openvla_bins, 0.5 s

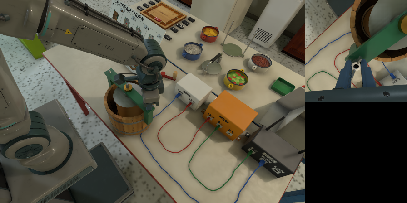R -15 9 630, -4 54 84, -17 -83 53, 16. Base. Camera 786, 4 -54 -84

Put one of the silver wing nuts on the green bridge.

128 130 131 127 139 145 0 128 128 128
